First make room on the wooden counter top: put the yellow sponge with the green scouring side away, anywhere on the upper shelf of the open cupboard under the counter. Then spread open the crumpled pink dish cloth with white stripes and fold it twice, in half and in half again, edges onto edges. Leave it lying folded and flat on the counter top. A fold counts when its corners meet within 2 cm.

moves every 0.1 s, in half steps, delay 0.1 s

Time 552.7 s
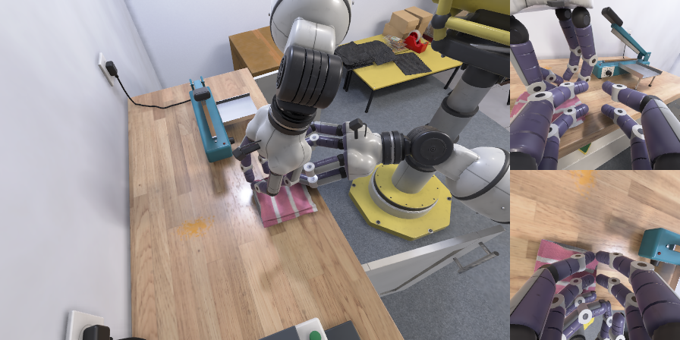C552 R495641352473596513449475582000t529488734i529513734m471513734r471487734e541543454 L514641368405524518517492598028t529527734i529473735m471473735r471527735e695652299

R501516501t500504500i500495500m500495500r500505500 Lm500499500
R500514500t500505500i500495500m500494500r500506500
R496508498i500494499m500494499r500507499
R490504495t500503499i500496498m500495498r500503499 Lm500499500
R486506497t500514493i500480491m500479490r500519491
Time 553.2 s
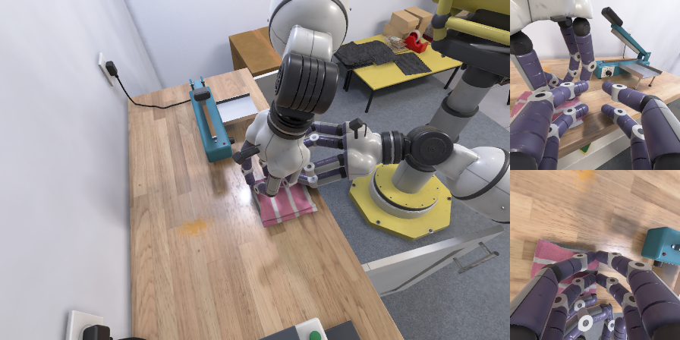C552 R494644352474596513449475582000t529491736i529512736m471511737r471490736e541545454 L514641368405524518516492598028t529527734i529473735m471473735r471527735e695652299

R486506497t500524487i500466482m500465481r500533482
R487504495t500531483i500456475m500455474r500543475
R487502495
R489502497t500529484
Rm500457475
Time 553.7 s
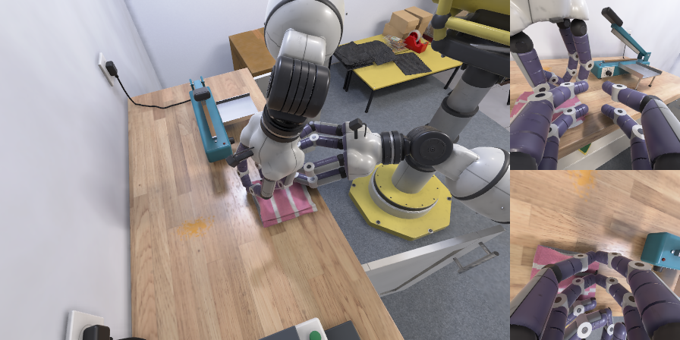C552 R491645351475596514449475582000t529493735i529511735m471509735r471491735e542547452 L514641368405524518517492598028t529527734i529473735m471473735r471527735e695652299

Lm500500499
hold
L499504499501500499500
L497504500499500493500
L496502501499500487500e479458484
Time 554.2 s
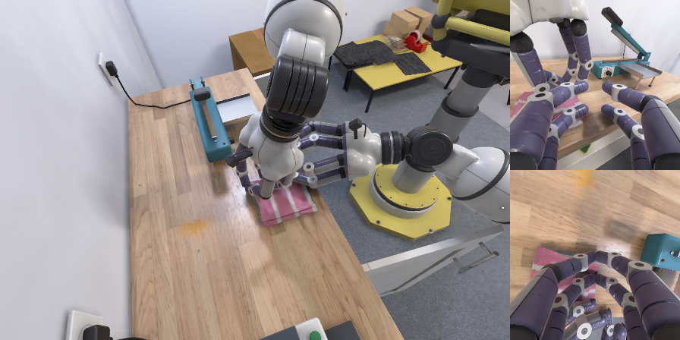C552 R491644350474596513449475582000t529493735i529511735m471509735r471491735e542547452 L514641368405524518517492598028t529527734i529473735m471473734r471527735e695652299

L493502501498500483500m500499501
L494502500498500483500
L493502501499500482500
R500502500 L493502501499500482500
L493502501498500483500
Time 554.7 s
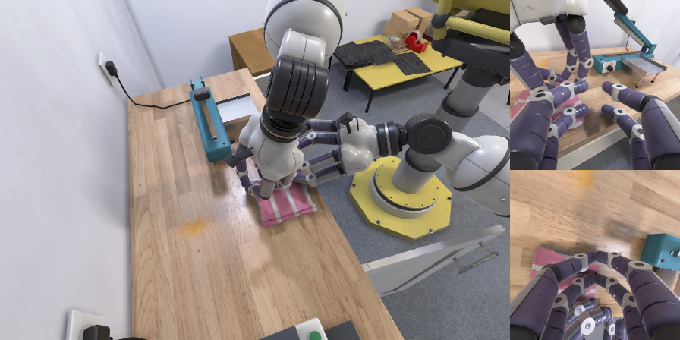C552 R491644350474596514449475582000t529493735i529511735m471509735r471491735e542547452 L513641368409537517515492599028t529527734i529473735m471473734r471527735e689641296

L493500501498500483500
R496502498
R492502497
R490502495 Lm500500501
R489502494
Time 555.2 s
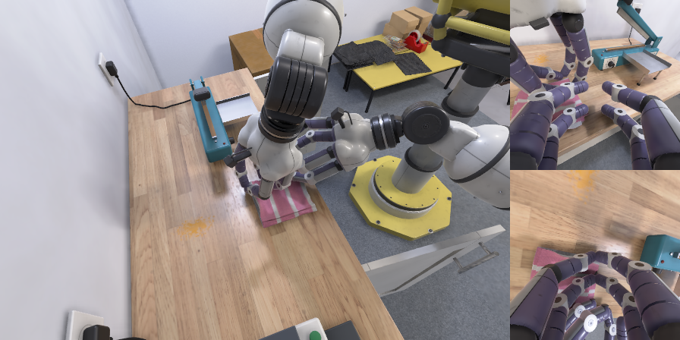C552 R490644350474596514449475582000t529493735i529511735m471509735r471491735e542547452 L512641368412545516515492599028t529527734i529473735m471473734r471527735e683633295

R490504495
R490502495
Lm500499500
hold
hold
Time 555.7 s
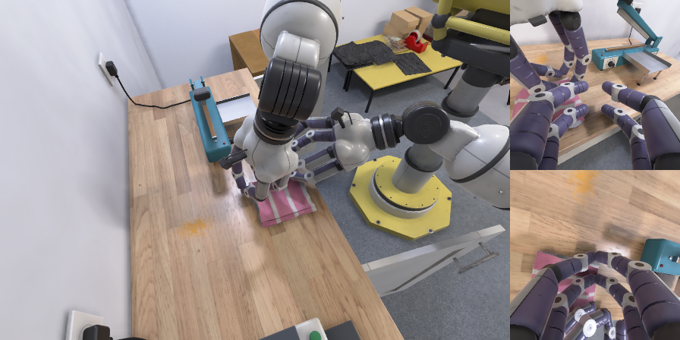C552 R488645349475596514449475582000t529493735i529511735m471509735r471491735e542549450 L512641368412545516515492599028t529527734i529473735m471473735r471527735e683633295

hold
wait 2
R499494499
R500488497
R506486495
R513488493
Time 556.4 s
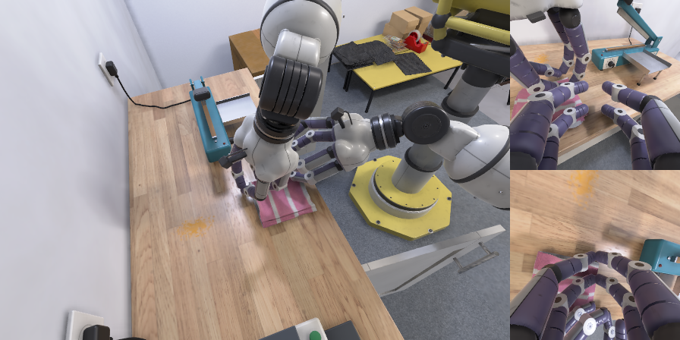C552 R488643349474596513449475582000t529493735i529511735m471509735r471491735e543548450 L512641368412545516515492599028t529527734i529473735m471473735r471527735e683633295

R517492492 Lm500499500
R517498492
R511506495
R506510497t500498500i500498499m500499499r500500499
R503512500i500499499m500500499
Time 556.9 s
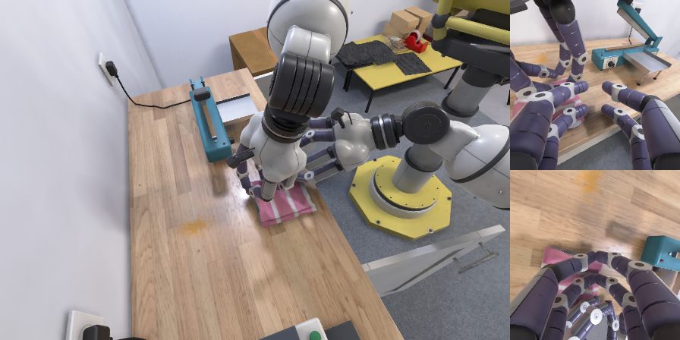C552 R492642347474596513449475582000t529493735i529511735m471509735r471491735e544547449 L512641368412545516515492599028t529527734i529473735m471473734r471527735e683633295

R500512500t500499499i500497498m500498498r500502498
Rt500505497i500491496m500492496r500508496
Rt500519491i500474488m500473487r500525488
Rt500528486i500461479m500460478r500539479
Rt500530485i500458477m500457476r500542477
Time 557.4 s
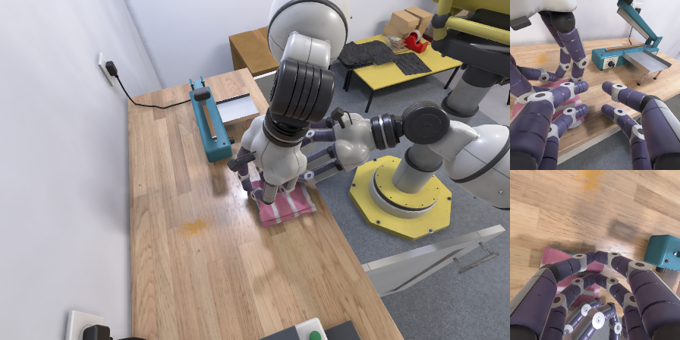C552 R492644347474596513449475582000t529491734i529510734m471510734r471490734e544548449 L512641368412545516515492599028t529527734i529473735m471473734r471527735e683633295

Rt500529485i500458476
R499502499t500529485
R494502497
R492502497t500529485i500457476m500457476r500542477
R492502497
R492502497
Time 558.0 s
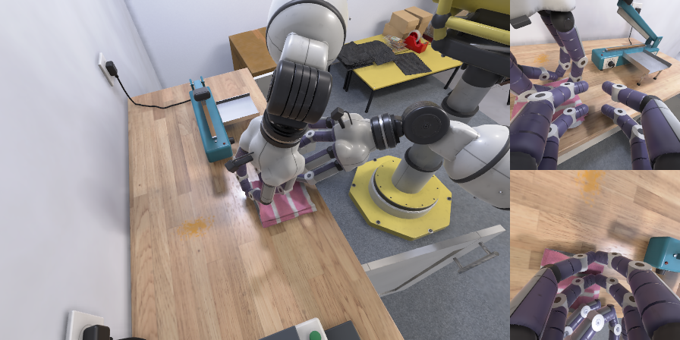C552 R491644347474596513449475582000t529492734i529511735m471509735r471491734e544549448 L512641368412545516515492599028t529527734i529473735m471473734r471527735e683633295

R493500496r500542476
R493500496
R494500497
hold
R497500500 Lm500498501
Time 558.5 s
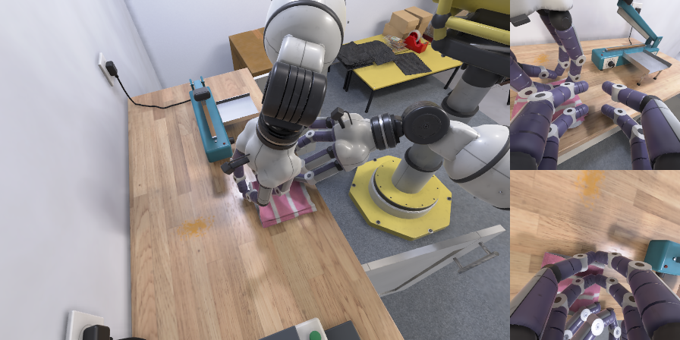C552 R489644346474596513449475582000t529492734i529511735m471509735r471491735e545550447 L512641368412545516515492599028t529527734i529473735m471473734r471527735e683633295

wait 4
Lm500499501
hold
L497502500500500494500
L494502503499500487500
L491502503499498482500
L491502503499498482500
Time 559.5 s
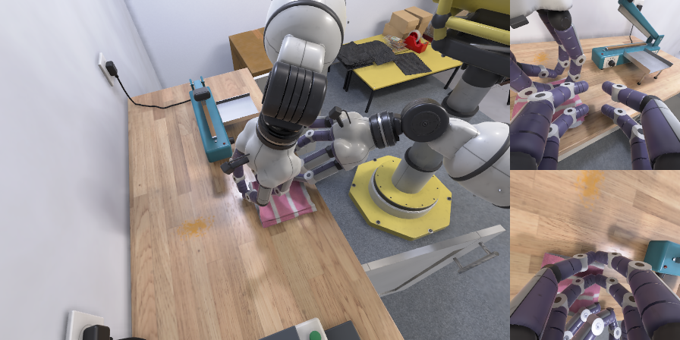C552 R489644346474596513449475582000t529492734i529511735m471509735r471491735e545550447 L512641368414549516514492599028t529527734i529473735m471473735r471527735e681630295

L490504501499498482500m500499500
L490504501499498479500
R500502500 L490506501499498479500
L491506503499498482500
R499502499 L494506503499498487500
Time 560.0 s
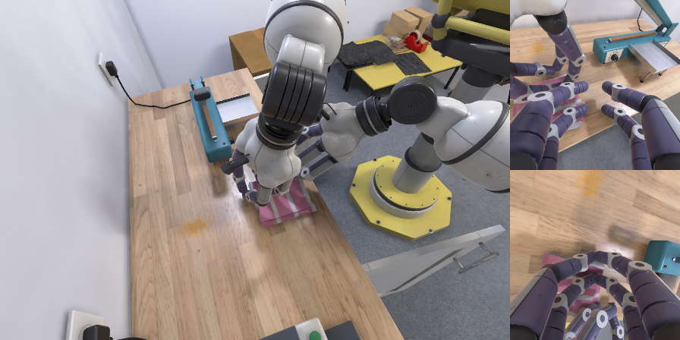C552 R489644346474596514449475582000t529492734i529511735m471509735r471491735e545551447 L510641369424564514511491599028t529527734i529473735m471473734r471527735e671618298

R493502498
R492502497 L500506500501500499500
R490502495
R490500495
R490500495
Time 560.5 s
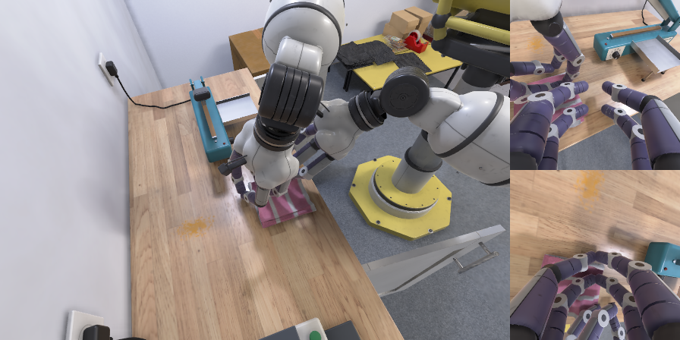C552 R488645345474596513449475582000t529492734i529511735m471509735r471491734e545552446 L509641369428568514511491599028t529527734i529473735m471473734r471527735e668614300

R493502498
hold
hold
hold
hold
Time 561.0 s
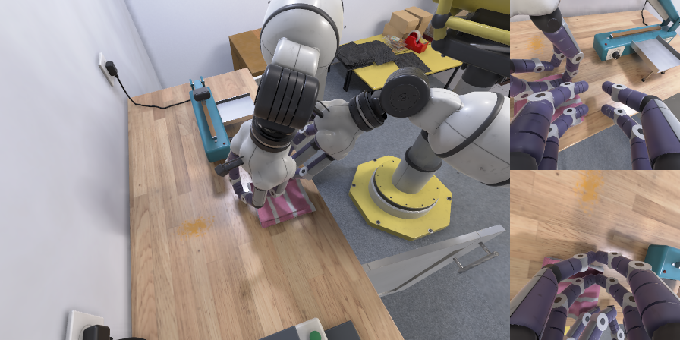C552 R486645345474596513449475582000t529492734i529511735m471509735r471491735e546553445 L509641369428568513511491599028t529527734i529473735m471473734r471527735e668615299

R499500499
hold
hold
Lm500498501
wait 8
Lm500498502
hold
hold
hold
hold
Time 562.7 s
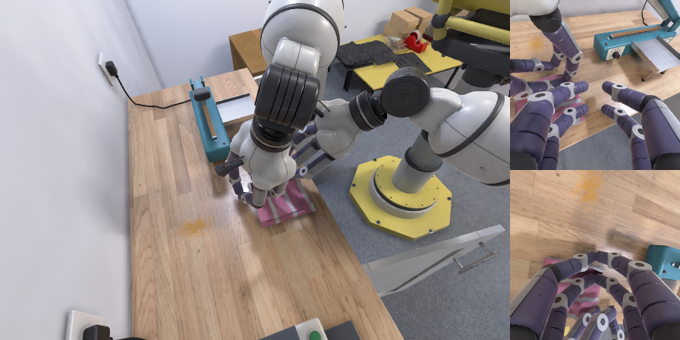C552 R486645345474596513449475582000t529492734i529511735m471509735r471491735e546553445 L509641369428568513510491599028t529527734i529473735m471473735r471527735e668615299

Lm500497501
hold
hold
Lm500497500
hold
hold
hold
hold
hold
hold
hold
Lm500498501
hold
Lm500498502
hold
hold
hold
hold
Lm500497501
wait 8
L500498503501498501500m500497500
L501486501503496503500
L503476500503492506500
L504472499501488507500m500501500
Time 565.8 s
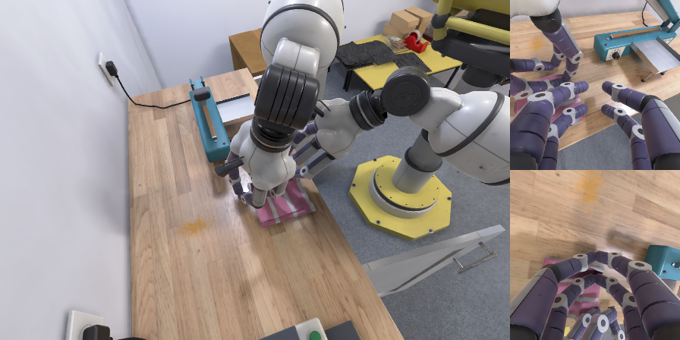C552 R486645345474596513449475582000t529492734i529511735m471509735r471491734e546553445 L509640369427567513509491599028t529527734i529473735m471471735r471527735e668615299

L510480496498480510500m500502500
L514488492498474513500
L519496491498470513500
L520498489498468513500m500501500
L519496491497470511500
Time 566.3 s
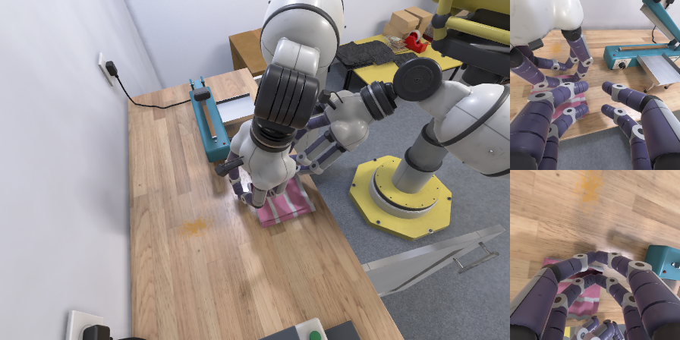C552 R486645345474596513449475582000t529492734i529511735m471509735r471491735e546553445 L512635366420560498491491599028t529527734i529473735m471472735r471527735e669618299

L514496492497472511500
L509498495497482506500
hold
hold
hold
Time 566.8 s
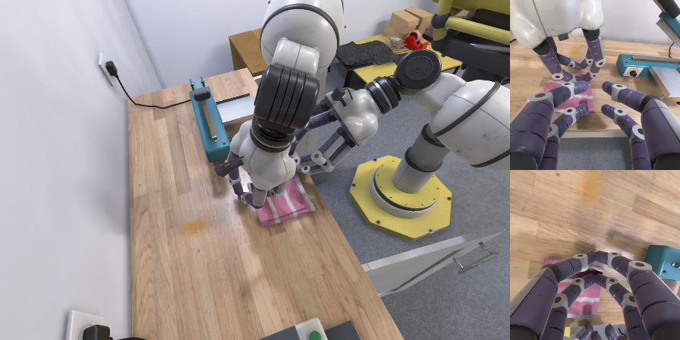C552 R486645345474596513449475582000t529492734i529511735m471509735r471491734e546553445 L515634364418554483473491596028t529527734i529473735m471473735r471527735e668622303

hold
hold
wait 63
L500510503500504506500
L501520504498506510500
L503526503498508510500
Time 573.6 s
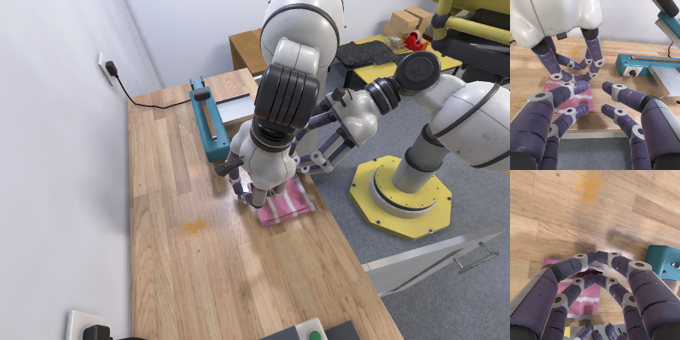C552 R486645345474596513449475582000t529492734i529511735m471509735r471491735e546553445 L515635364417553483475491596028t529527734i529473735m471473735r471527735e668623302

L504524504500506508500
L503518503500504506500
L501512501
L500512500
L500512500
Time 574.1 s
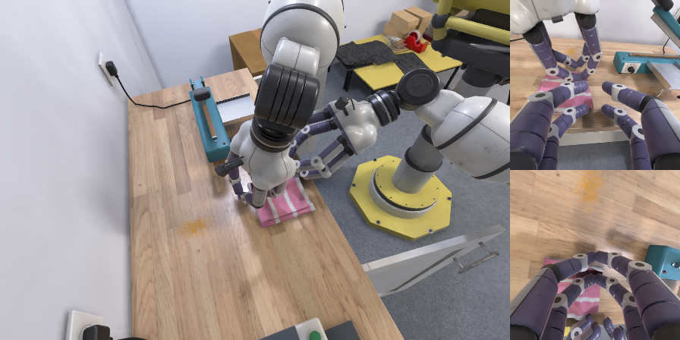C552 R486645345474596513449475582000t529492734i529511735m471509735r471491734e546552445 L515640365414548486479491597028t529527734i529473735m471473735r471527735e673628301

hold
hold
L500506500
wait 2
R501488499500498500500t500526486i500461479m500461478r500538479 Lm500499500
R504476496t500511493i500479489m500480489r500519489
R507468493501496499500t500494499i500501498m500502498r500498498
